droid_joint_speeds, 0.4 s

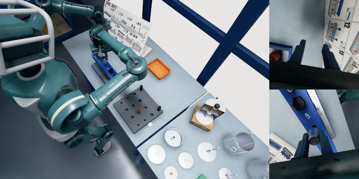R joints 98 7 -91 99 -82 89 -156, 368 53 1047, -1 0 -100, -92 38 1, 24. L joints 98 45 -109 86 97 -77 -57, 521 265 968, 0 0 -100, 99 -11 0, 40. Torso joints 439. Base. Camera 74 -530 1808, 33 34 -88, 73 -68 1

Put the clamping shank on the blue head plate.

[-0.02, -0.02, -0.02, -0.01, -0.03, -0.02, -0.02, 0.99, 0.00, 0.00, 0.00, 0.00, 0.00, 0.00, 0.00, 0.64, 0.000, 0.000, 0.000, 0.000]
